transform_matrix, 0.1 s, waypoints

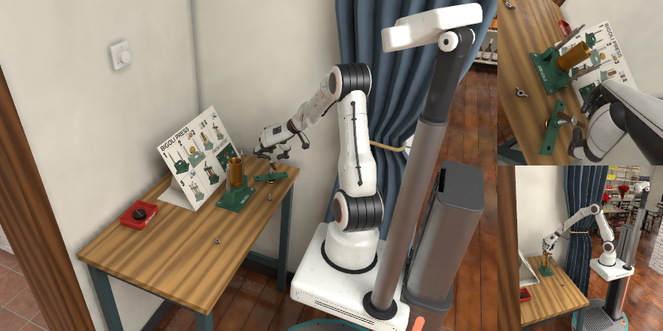R 496 -429 969, 15 -32 -94, 92 40 1, 23, tips 24 36 155, 24 97 157, 9 62 106, -14 57 94, -30 55 85. Base. Camera -30 911 1889, 36 -75 -55, -90 -43 0
matrix: -0.372 0.917 0.147 0.496 0.859 0.400 -0.321 -0.429 -0.353 0.007 -0.936 0.969; gripper: 0.023; thumb: 0.024 0.036 0.155; index: 0.024 0.097 0.157; middle: 0.009 0.062 0.106; ring: -0.014 0.057 0.094; little: -0.030 0.055 0.085
base: 0.000 0.000 0.000

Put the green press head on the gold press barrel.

matrix: -0.371 0.917 0.149 0.496 0.856 0.400 -0.327 -0.431 -0.359 0.006 -0.933 0.955; gripper: 0.022; index: 0.023 0.098 0.156; middle: 0.009 0.062 0.105; ring: -0.014 0.057 0.093
